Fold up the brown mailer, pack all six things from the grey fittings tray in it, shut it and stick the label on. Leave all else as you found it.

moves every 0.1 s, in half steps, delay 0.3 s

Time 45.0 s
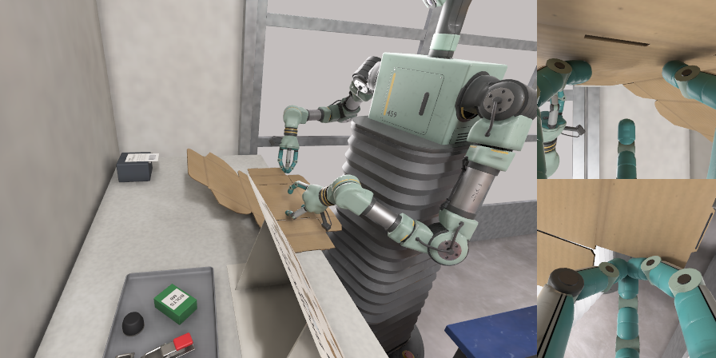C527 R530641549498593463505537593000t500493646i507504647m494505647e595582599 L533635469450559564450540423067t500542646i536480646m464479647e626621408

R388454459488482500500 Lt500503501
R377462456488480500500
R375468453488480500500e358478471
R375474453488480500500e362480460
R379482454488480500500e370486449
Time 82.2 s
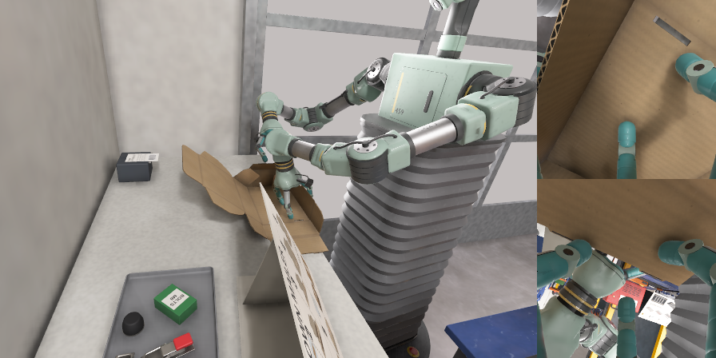C527 R515609502521567429597492521064t500459646i532519646m465520647e556592583 L532637469529596507480514403087t500553647i549472646m461478646e567571418

R483566544506520480500i507501501
R491548528i507502501
Rt500498501i508502502m508493499
Rt500506499i493495499m511491498
Rt500519495i480486493m528481495
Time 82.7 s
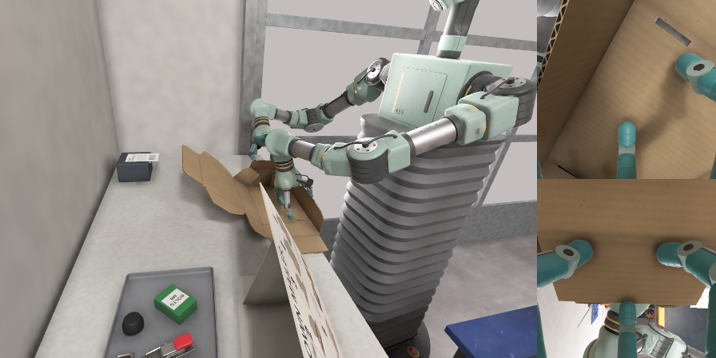C527 R508617511521566428593465495070t500460646i532519646m456527648e557592584 L532637469528596507480514403087t500553647i549472646m461478646e567571418

Rt500530490i467479484m543472488
R500508500t500527489i467479481m548470485
R504498498t500512496i490494494m539474491
R506492496t500482508i519511510m515488497
R504486494498500498500t500466511i537520513m476513506
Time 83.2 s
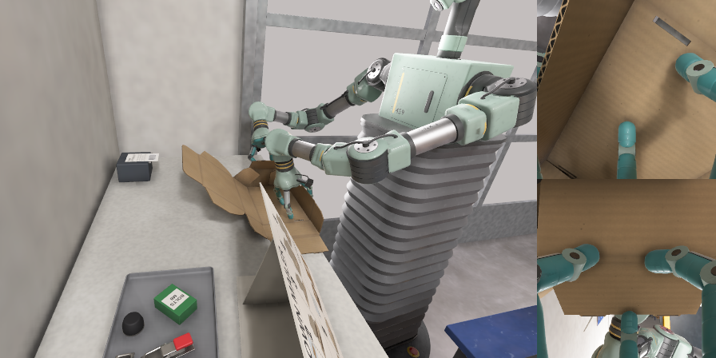C527 R507620512521566428592462493057t500470644i516509640m449534646e558592584 L532637469529596507480514403087t500553647i549472646m461478646e567571418

R502490498492502498500t500478510i524513512m486507508
R502496500488500496500t500480505i519511505m487508504
R502498502482500496500t500475501i519511502m482510501
R500500504476500493500t500472498m479512499
R500502506468500491500t500475496i513507500m480511499e514522484
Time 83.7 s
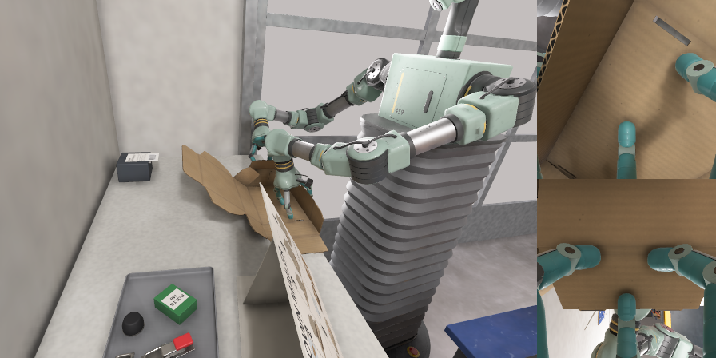C527 R508618512521566428592462492056t500464645i529517645m467519646e558592584 L532637469529595508480514403087t500553647i549472646m461478646e567571418

R500504508462500489500t500496499i508505499m493504499
R500504508458500487500t500506501i506504499m501500500
R500506508460502487500t500509502i504503499m505498500
R500508508464502489500t500506501i500501500m504498500
R500514506474502493500t500506501i494497501m504498501
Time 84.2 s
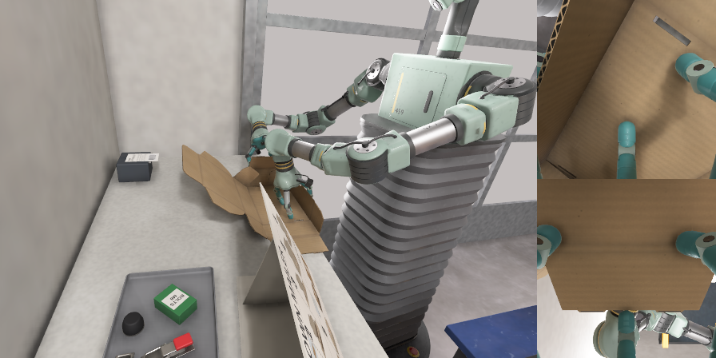C527 R508618513524551417590457500106t500434645i548527647m446531646e560595583 L532637469529595508480514403087t500553647i549472646m461478646e567571418

R498520502t500513500i483491500m513492500
R496524496498500500500t500521498i473484497m524486498
R494524492510500502500t500496500i502501500m498501500
R492522486526500507500i511507500
R490518484534500511500i520511501
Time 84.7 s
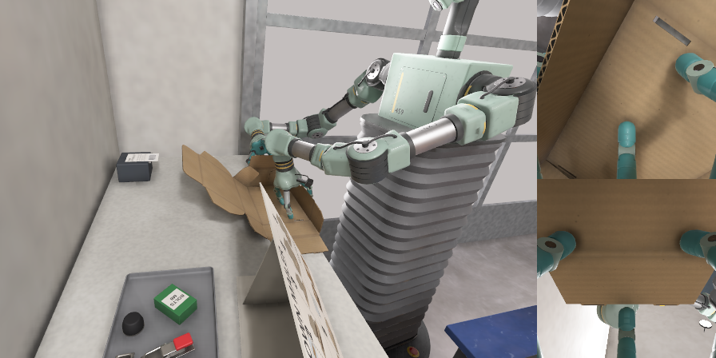C527 R507620514526529408587452510091t500448647i547527646m454527647e561598580 L532637469529596508480514403087t500553647i549472646m461478646e567571418

R494510488528500509500i514508500m493504500
Ri506503500m496502500
R500500498i499499500m497501499
Ri496498500
Ri496498500
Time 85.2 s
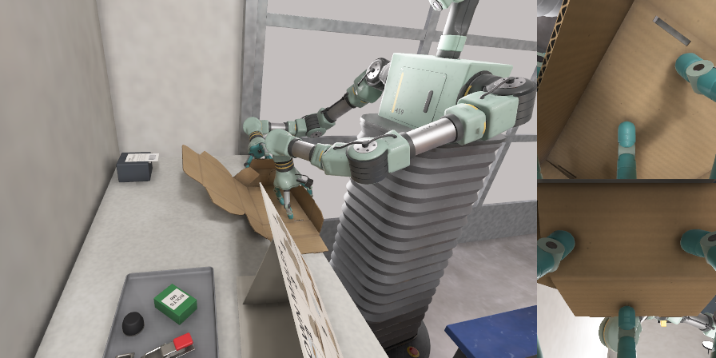C527 R505625512525543413589455504098t500444647i551530646m452528647e559597579 L532637469529595508480514403087t500553647i549472646m461478646e567571418

hold
Rm500499500
hold
R500500498
hold
Rm501498501
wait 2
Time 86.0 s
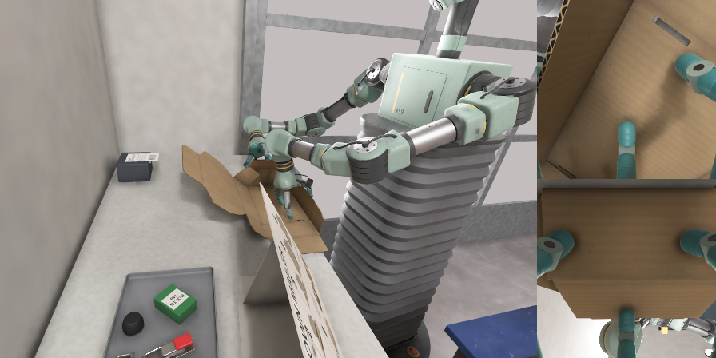C527 R505625512525545414589455502098t500444647i549529646m450529646e559597580 L532637469529596508480514403087t500553647i549472646m461478646e567571418

R500500496502502502500t500498500i501500500m501499501
R484504492504504506500
R468512487504506510500t500497500i502501500m499500500
R456518485498504512500
R456522485494502510500t500497500i503502500m497500500
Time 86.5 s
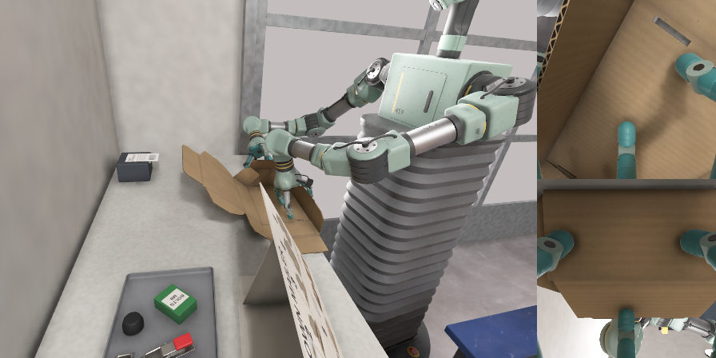C527 R505626512525545414589455502099t500443647i550529646m450529647e559597579 L532637469529595508480514403087t500553647i549472646m461478646e567571418

R456520485498500506500m498500500
R460514485504500500500t500497500i503502500m498500500
R468510485508498498500m499499500
R478506485508496498500i501501500
R488504484506484500500
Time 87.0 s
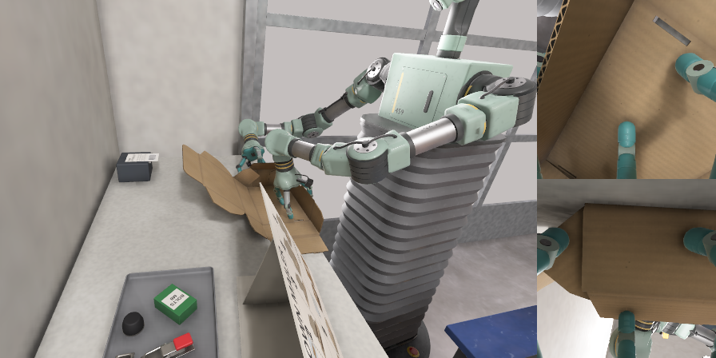C527 R497629510520545413592461501106t500439647i552530647m446531647e554596575 L532637469529595508480514403087t500553647i549472646m461478646e567571418

R496500482502472498500t500501500m502497501
R502496482500464500500m503496501
R508494484498464504500i499500500m502498501
R516494492492472514500t500506500i491495501m509495501
R526494499490482520500
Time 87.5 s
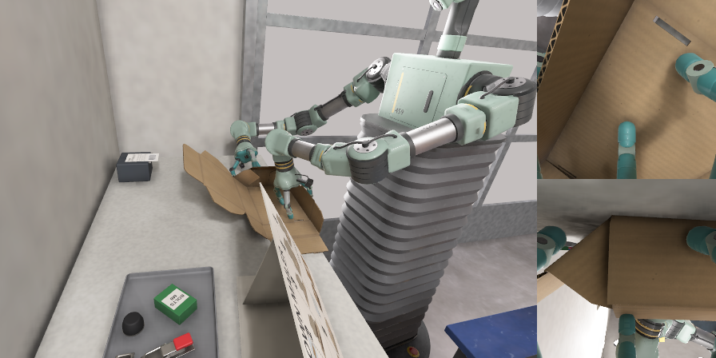C527 R493631508527547416591460507110t500438647i554531647m444533646e545591569 L532637469529596507480514403087t500553647i549472646m461478646e567571418

R530490503496490520500t500506500e531520527
R532486505508496518500t500505500i495497500m508498500
R530484501516500514500t500506500
R526486501518500510500t500507500i496499499m506499500
R522490501510500508500t500508500i495498499m506498500
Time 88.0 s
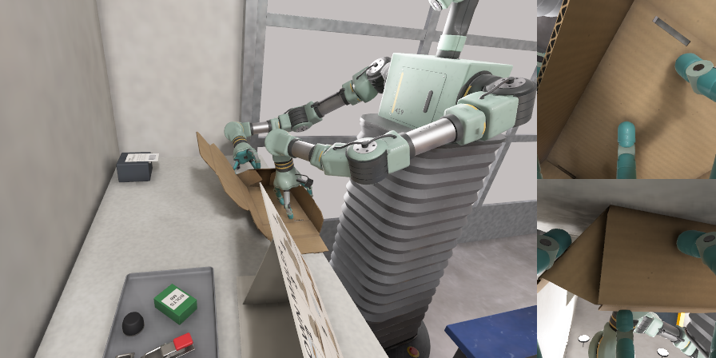C527 R495630506538546420591468525097t500442647i547526647m449527647e541588566 L532637469529595508480514403087t500553647i549472646m461478646e567571418

R518496502502498506500i494497499m508497500
R514498502496496508500t500507500m508497500
R512498500498496508500t500508500i495498500
R508498498506498510500t500509499
R506498494516500510500i497498500
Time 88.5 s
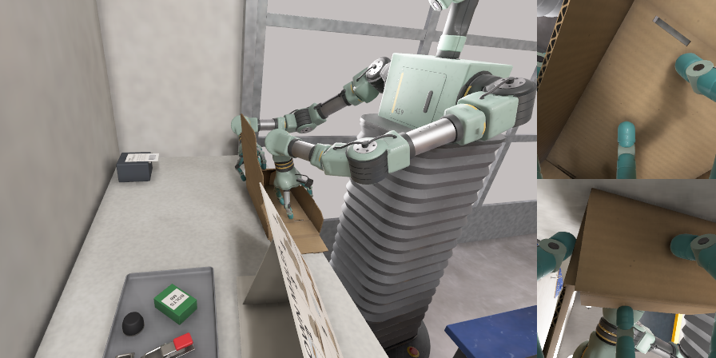C527 R499628507534555424594473523087t500446647i542524646m454525647e547590572 L532637469529595507480514403087t500553647i549472646m461477646e567571418

R502500492518500510500
R502500492516498510500m505498500
Ri499498500m503498500
R502498496506498504500m502497500
Rt500510499i494497499m506494499
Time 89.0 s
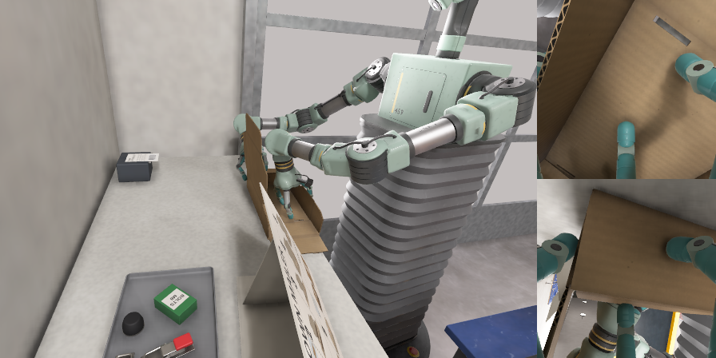C527 R500629507532561427595478523081t500449647i539523646m458524647e548591574 L532637469529595507480514403087t500553647i549472646m461477646e567571418

hold
Rt500507500i497499500m504496500
Rt500506500i499500500m501498500
R504498498502502500500t500504500m500499500
R506496502508518504500t500502500i499500500
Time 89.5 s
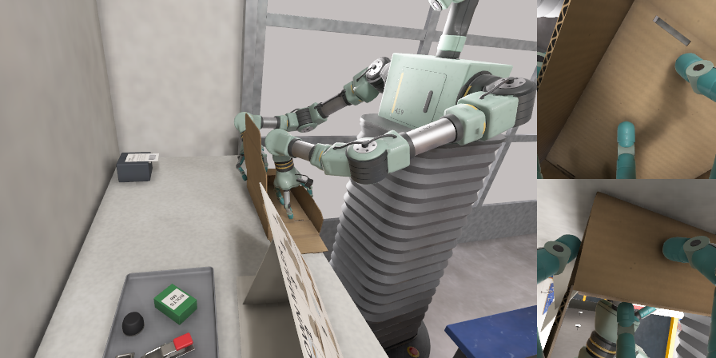C527 R500629507530565430595480523076t500451646i537520646m459522646e547590574 L532637469529595507480514403087t500553647i549472646m461477646e567571418

R508494508516536510500t500499500i501500500m499500500
R510490512524552513500t500498500i502501500m499501500e563534536
R512488512528556515500t500501500i500501500m501500500
R520486510530544509500t500501500i498500500m502500500
R532486509530530501500t500507499i491496499m509495499
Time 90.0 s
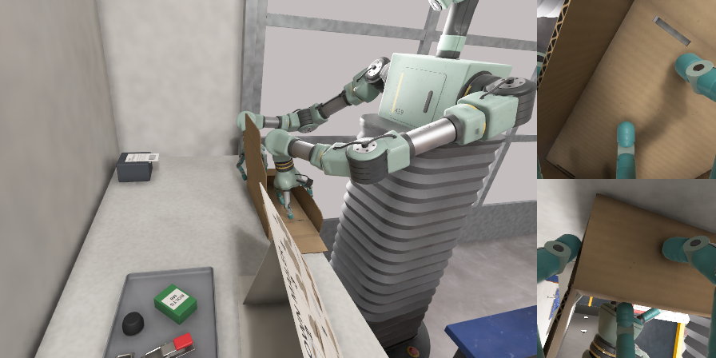C527 R500629507524568431597481515078t500450647i538520646m458523646e550591576 L532637469529595507480514403087t500553646i549472646m461477646e567571418

R538486505528516491500i492496499
R542490503524508483500
R540490505520504481500t500501501i507505501m501502501
R538494503522502481500t500502501i506505501m500503501
R530502499536502491500t500502500i501502500m504500500
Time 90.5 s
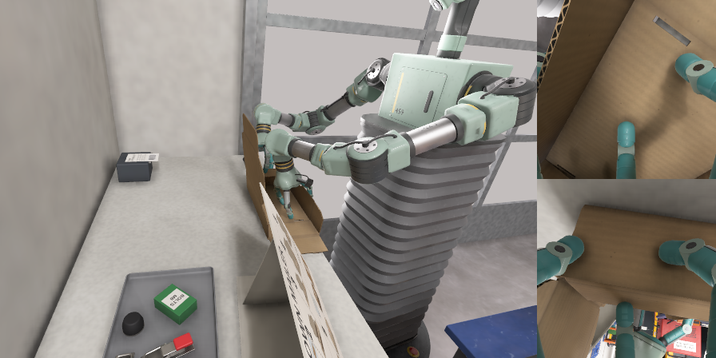C527 R503627510503581442598486485070t500454646i533518645m460521646e559594582 L532637469529595507480514403087t500553647i549472646m461477646e567571418

R518512492554500503500t500507499i489494498m511495499e438456480
R510522490558500511500t500507499i487493498m512494498e433450476
R504528494552500513500t500503500i490495499m508497499e439454476
R502530496542500513500i493498499e451462477
R502530498536500511500i496500500e457470473
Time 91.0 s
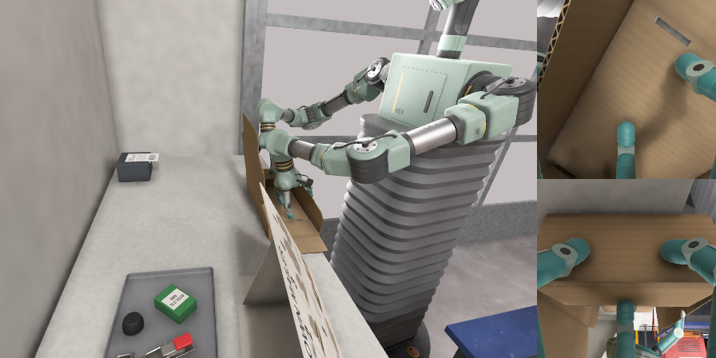C527 R510627511510591460596480478067t500458646i534519646m462520646e553589583 L532637469529595507480514403087t500553647i549472646m461477646e567571418

R502528498532500509500t500504500i493498500m506497500e465476471
R502528498526500507500m506497500e471482473
R502524500520500506500t500505499i494498499m506497500e477486477
R500520500514500504500t500505499i494498499m506497500e482490484
R500514502i494499499m506497499e488492490
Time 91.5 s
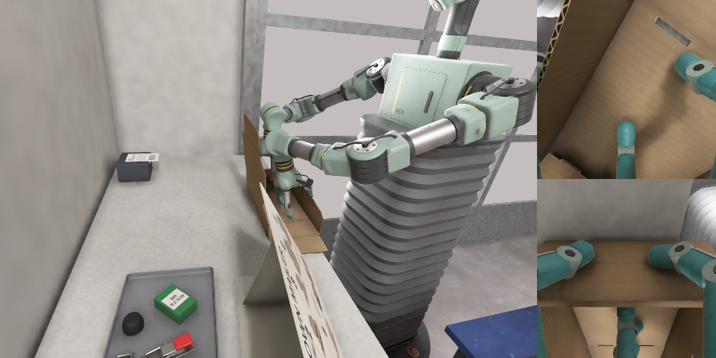C527 R510633511502600490597495475053t500462646i526513645m469518645e542581578 L532637469529595507480514403087t500553647i549472646m461477646e567571418

R500508502t500503500e492492496
R500504502t500503500i495499499m505497499e494490502
R500502502t500504500i494498499m506497500e496490504
R500500504498500500500t500505499i493497498m507496499e498490506
R500498504496500500500t500505499i492497498m508496498e500490508
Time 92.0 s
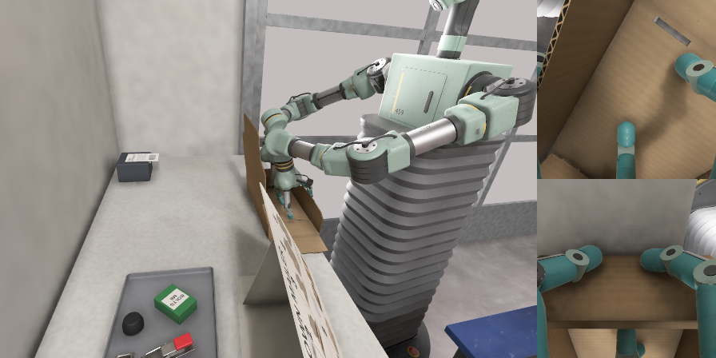C527 R510637512500600500597500474039t500469645i520510644m475514645e539578576 L532637469529595507480514403087t500553647i549472646m461477646e567571418

R498498506494500498500t500506499i491496497m510495497e502492512
R498496506492500498500t500506499i490496497m511494497
R498496506492500498500t500505499i489496496m513493496
R498494506490500498500t500505498i489496495m515492494
R498494508490500498500t500505498i488496495m517491493
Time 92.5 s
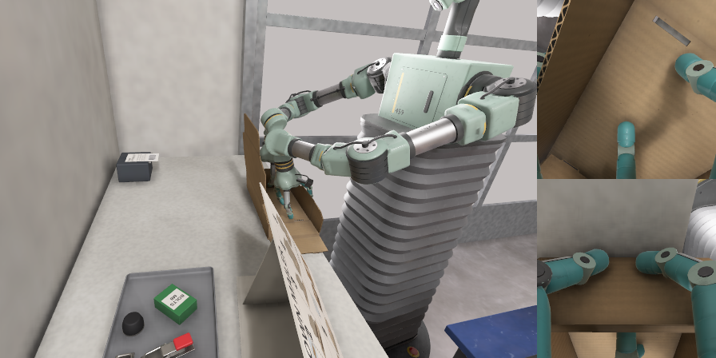C527 R510637512500600498597500475031t500475644i517508644m477513645e538576577 L532637469529595508480514403087t500553647i549472646m461477646e567571418

R498492508490502498500t500506498i487496494m519490492
R498492508490502498500t500505498i488496494m521490491
R498492508490500498500t500504499i489497495m523489490
R498494506492500498500t500505498i487497494m525488488
R498494506492500498500t500505498i487497494m526488487
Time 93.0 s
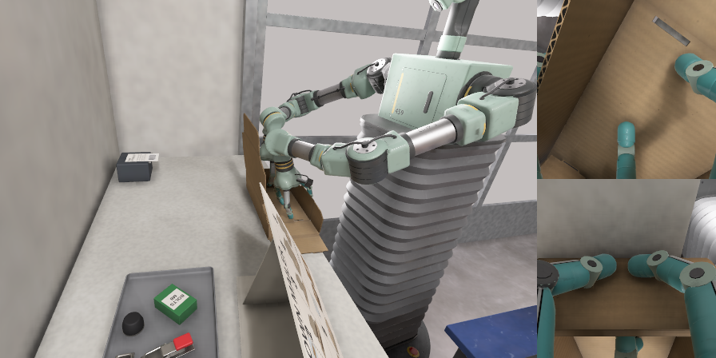C527 R510637513502600492597496475022t500482643i511503642m476512646e540576581 L532637469529595508480514403087t500553647i549472646m461477646e567571418

Rt500506498i486497493m526488486
R498494504494500500500t500506498i485497493m525488486
R500494504494500500500t500507497i485497492m524489486
R500494502t500508497i484494490m520489488
Rt500509496i483494489m522489486
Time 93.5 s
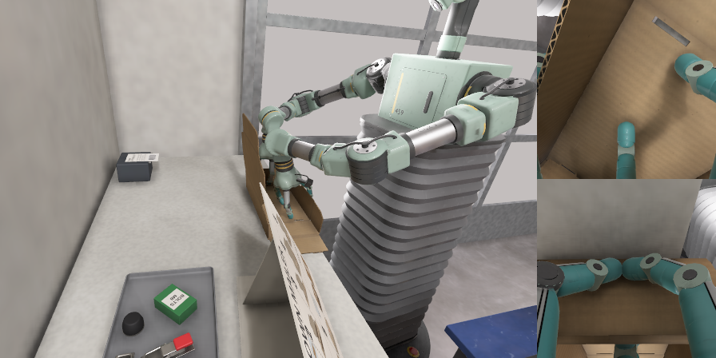C527 R510637513504599486597493475010t500488641i507500641m482508645e542576583 L532637469529595508480514403087t500553647i549472646m461477646e567571418

Rt500509496i482493488m523488485
Rt500510495i480492487m525487484
Rt500511494i479492486m526487483
Rt500512493i478491484m527486481
Rt500514493i477491483m528486480
R500498500506500502500t500514492i476490482m529485479
R500504498520500506500t500515491i476490481m530485478
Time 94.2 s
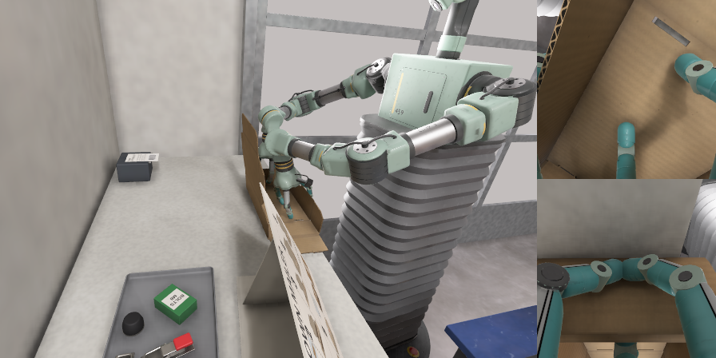C527 R510636514504599484597492475005t500490642i505499642m486506645e543576584 L532637469529595508480514403087t500553647i548472646m460477646e567571418

R502510494534500511500i475489479m531484476
R502514492544502513500t500516490i474489479e452486437
R502516494542502511500t500516489i473489477m531484475e453482439
R502516496528500509500t500517489i473488477
Rt500518488i472488476m531483475
Ri471488475m532483475
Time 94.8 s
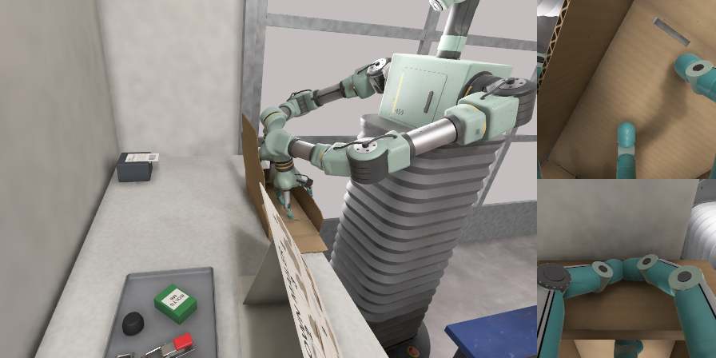C527 R510637513500600498597500474004t500490642i505499642m487506644e538575578 L532637469529596508480514403087t500553647i548472646m460477646e567571418

hold
hold
R500512502 L506498496
R500508504e494492496 L506486500
R498508518e496484508 L504484512
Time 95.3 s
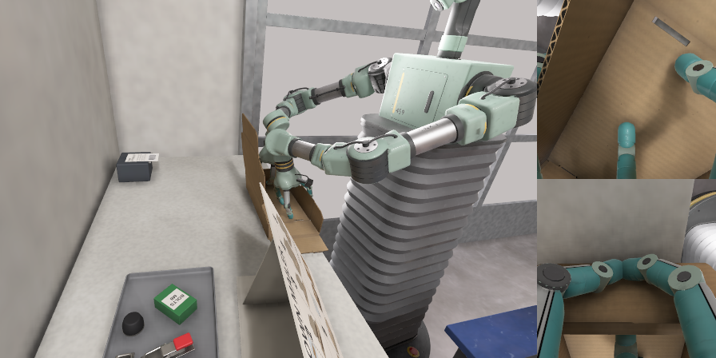C527 R510637513496599509596507474003t500490642i505499642m488506643e534572574 L532637470529596508479514403087t500553647i548472646m460477646e567571419

R497508534 L499486530t500503500i500500501m494496500
R495508556 L495492552t500507500i505497501m491494500
R498508562 L497496556m492495500
R501508548 L499496544i504498500
Li501499500
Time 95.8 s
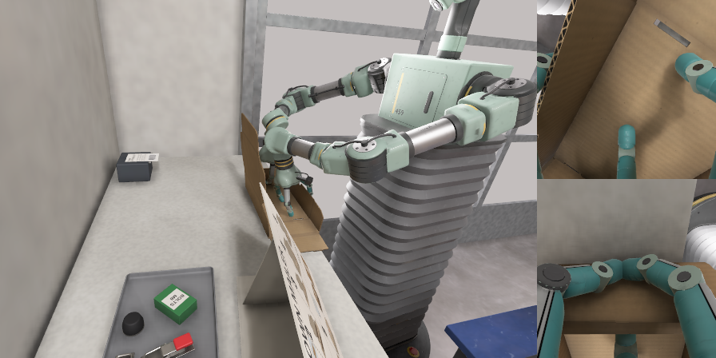C527 R509637515496599509597507475003t500490642i505499642m487506643e534570575 L532635472530595509480516403092t500554647i548472647m455474647e566570419

hold
hold
R502498498500500500500
hold
Li499501500
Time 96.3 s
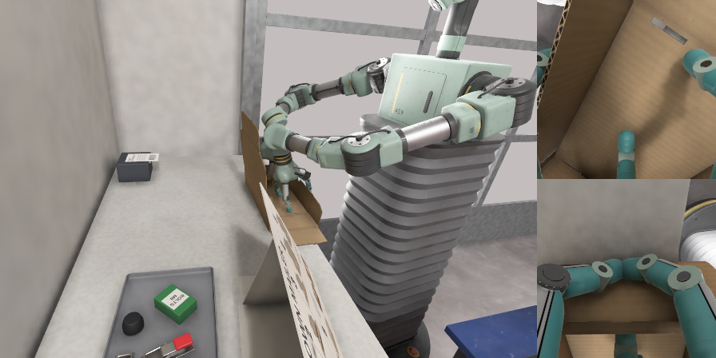C527 R508637522496599509597507475003t500490642i505499642m488506643e536568581 L531635479530595509480516403104t500559647i552470647m448470647e565570426

Rt500519487
hold
Li499501499
R504502504502500500500 L504498500
R504508514504500498500 L504498506
R501508534 L501496524
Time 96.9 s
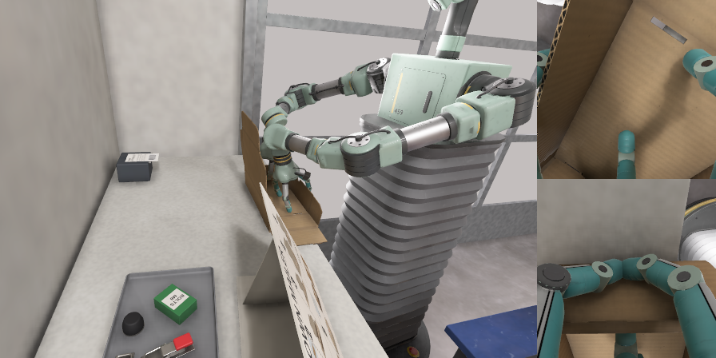C527 R508636522496600509597506475003t500490642i505499642m488506643e536568581 L531635479530595509480516403104t500559647i552470647m448470647e565570426

R499508558 L497496548
R496508568 L495498560i501500501
R496508568 L494498562
R499508550 L493504546498502502500
R501508530 L491510526498502508500
L488518510498504512500i499500500
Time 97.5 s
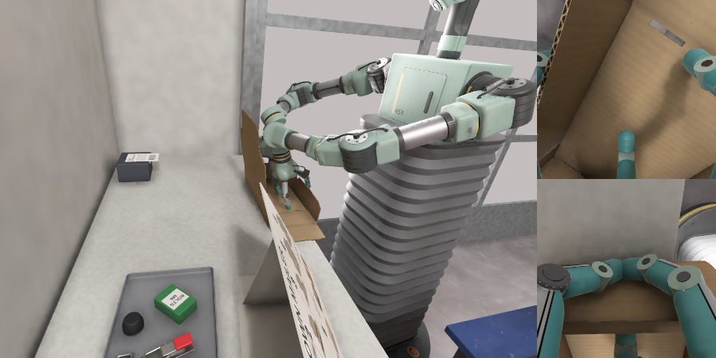C527 R508637528496599510597506475003t500490642i505499642m487506643e539566586 L531635484530595509480516403103t500559647i551471646m448470647e565569432

Rt500517489i474489478m530484478 L488522504498504514500
Rt500508495i487494491m515492492 L490518502
R504506504502500498500t500499500i500500501m501500500 L492518500498502508500i497501500
Rt500499500i501501500m499501500 Li496501500m496500500
R502506504t500498500i502502500m499502500 Li495501500m495499500
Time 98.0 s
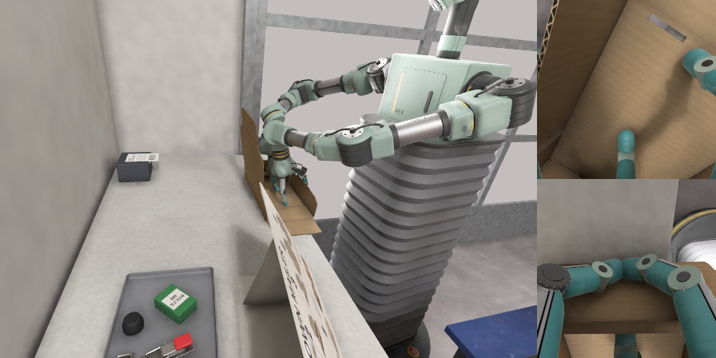C527 R507637534496599510597506475004t500490642i505499642m487506643e541564590 L529637491526596508478514404104t500560647i554469646m450470647e565569439

Rt500498500i503502500m499502500 L496514496i494501501m493499500
Rt500489502i514510502m492506501 Lm492499500
Rt500487503i516513503m488509502 Li494502501m491499500
R500496498t500488503i515512503m488510502 Li494502501m490498500
R500470496494500498500t500492502i509508502m495504501 Li494502501m489498500
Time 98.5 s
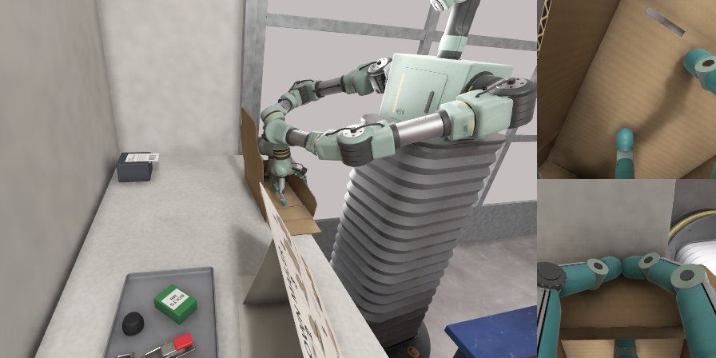C527 R508637535497599510597506475010t500486643i508500643m483507644e541565590 L528637491522597506477511403102t500560647i554469646m453471646e565569439

R500434496484500496500m500500501 Li494502502m488498500
R498400494476498493500 Li494502502m487498500
R498386494472498491500t500499500 Lm486498500
R502406488466498489500t500499500i501501500 Li494503501m486498500
R506438480460498487500 Lm485497500
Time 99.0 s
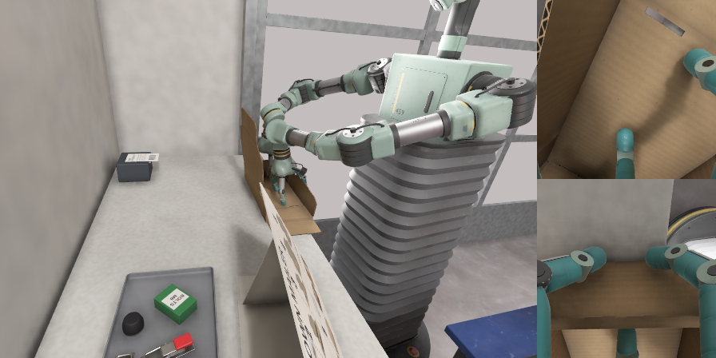C527 R508634534498600508597504474043t500471646i525514646m473516646e541563591 L528637491522597506476511404102t500560647i553469646m453471646e565569439

R506474480466500489500 Lm485497499
R502498486 Lt500499500
R500512492 Lm485497499
R500520496
R500522498 Lt500499500m486497499
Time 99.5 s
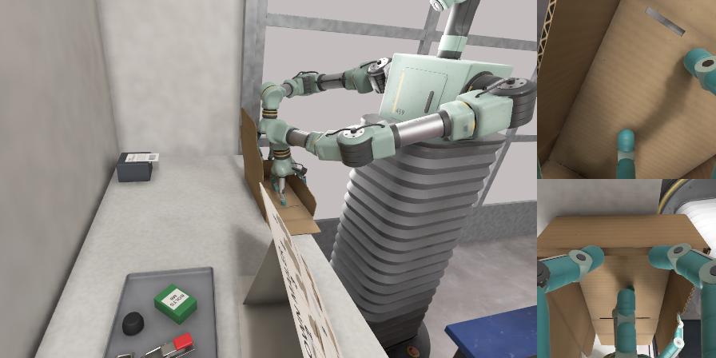C527 R508618531504599485597492476044t500470646i526515646m474515647e545556598 L528637491522597507476512404102t500560647i551470647m450471647e565569439

R500522498 Lm486497498
R500520500 Li496503501m486498498
Li497503501
Ri501499502
Rt500498501 Lm491499499
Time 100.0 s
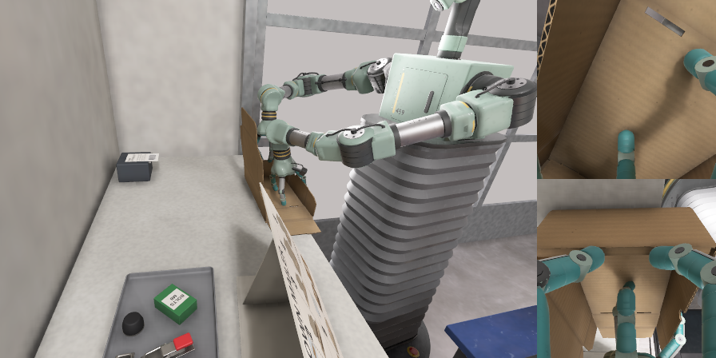C527 R508620530505598481597490476044t500471646i526516646m474515647e546557598 L528637491522597507476512404103t500560646i550470647m448470647e565570438

Ri502498503 Li499501500
Rt500497502 Li500501500m492500500
Ri502497503
R502518498t500497502i503497503 L500500496i501500500m493501500
L502464496t500499501
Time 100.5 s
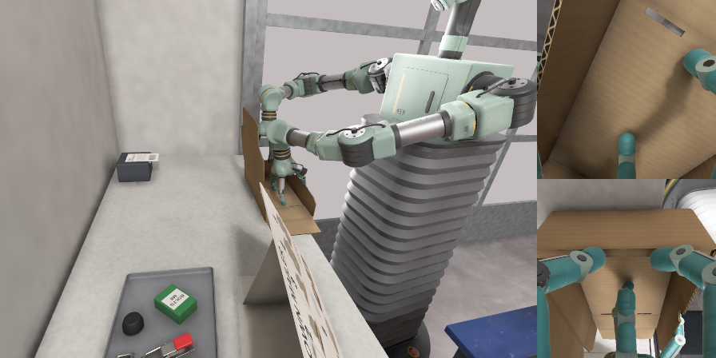C527 R508620530505598481597490476043t500471646i525517645m474515647e546557598 L528637491522597507476512404104t500560646i549471647m445469646e565570439

Rt500496502i504497503 L504430496i502499500m494501500
L506404496i502499499m502501500
Ri504496503 L508400494t500501499m508500500
Rt500494502i505495503 L508404492t500501499m508500500
R504510498i505495502 L504418484t500497500i496502500m506500500
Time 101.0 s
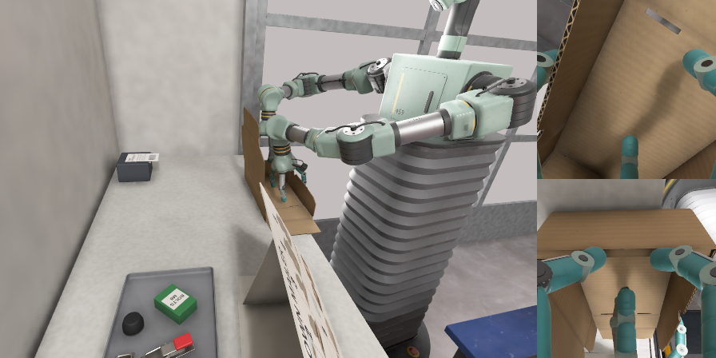C527 R508620530506598481596490476043t500472646i525517646m474515647e546557598 L528631491522597507476512404108t500559647i550471647m439470646e564567437

R502488498t500494501 L505444470500500498500i495503500m505502500
R504468488500508500500t500489501i510498502m496503500 L503472452m505503500
R511456462502528498500t500486500i513502501m493504500 L501488440t500498500i495503500m505503500
R520460436506550496500t500495499i506505499 L504492436500502502500i495503500m505503500e507504448
R528488419510564496500t500501499i501505499 L504492438504508508500t500498499m505503500
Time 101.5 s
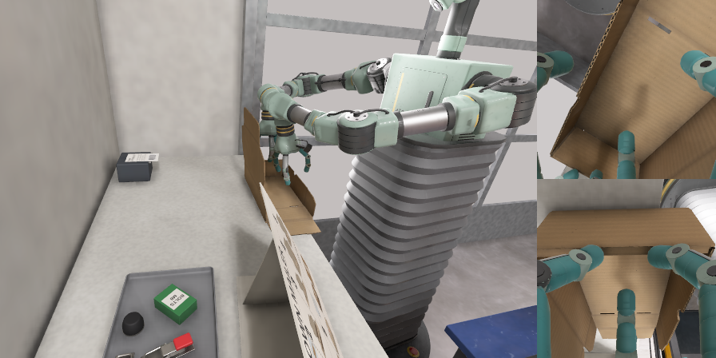C527 R508619530506598481596490476046t500467648i527513648m474515647e546557598 L529615488523597507477512404098t500557647i548472646m449470646e560558431

R526522419512570494500i497503498 L501492442506518514500t500497500i495502500m505503500
R522556433512572494500i498502499 L495490446509526522500t500497500i495502500m505503500
R515578448512572494500 L491490448511532526500t500496500i496502500m505503500
R511588466512572494500 L487492450513534530500t500495500i496503500m504502500
R509584476512572494500 L487492448513536530500t500495500i496503500m504502500
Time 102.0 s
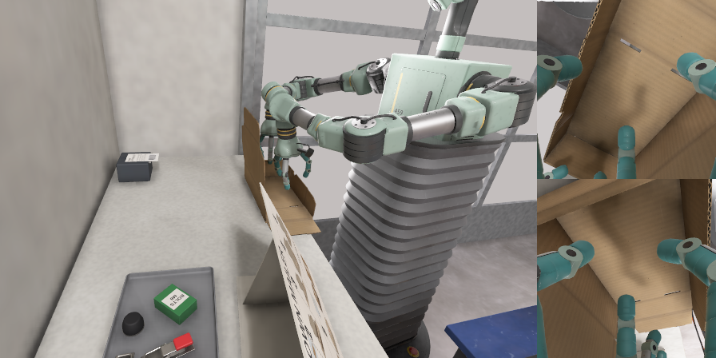C527 R511617518502599485581489442060t500461647i533518647m467519647e540561591 L528614476519598507471513405086t500554646i542476646m456475646e562558418

R508572484512572494500 L487494448513536532500t500495500i496503500m504502500
R506556490512564494500 L487494446513536532500t500495500i496502500m504502500
R504540494508544496500 L485498446513536532500t500495500i496502500m504502500
R504530498 L483502448513536530500t500495500i496502500m504502500
R502524500 L479504447513536530500t500495500i496502500m504502500
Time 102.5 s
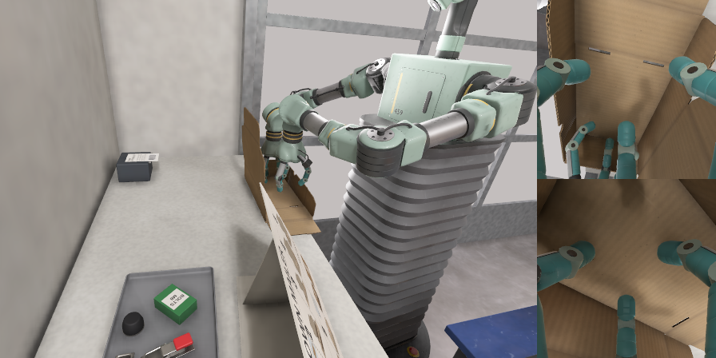C527 R512634512502600493542493409060t500462647i533519647m467519647e539574581 L524613465501599514446512417073t500547646i536479646m462478646e566559403

R502518500 L475506449513536532500t500495500i496502500m504502500
L473510451513536532500t500495500i496502500m504503500
R504512498 L471514453515536532500t500495500i496503500m504503500
L467516455515536532500t500495500i496503500m504503500
L465518459513536532500t500495500i496503500m504502500
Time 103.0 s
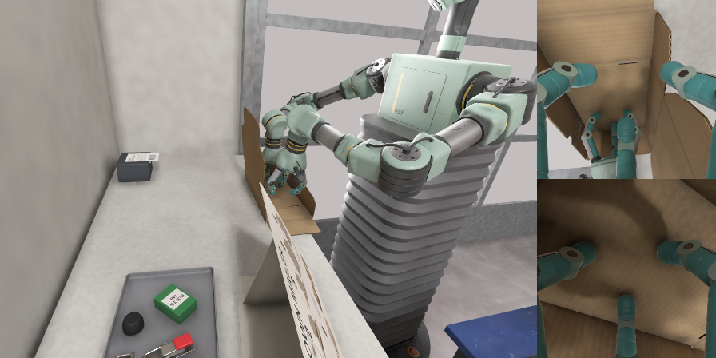C527 R512639512502600496528495404059t500463646i533519647m467519647e540578578 L519614455484595526425505435059t500539647i531482647m467481646e575563389

L463520465513536532500t500495500i496502500m504502500
L463522471513536532500t500495500i496502500m504502500
L463526477513534532500t500495500i496502500m504502500
L462528485513534532500t500495500i496502500m504502500
Rt500499502 L464528495513536532500t500495500i496502500m504502500
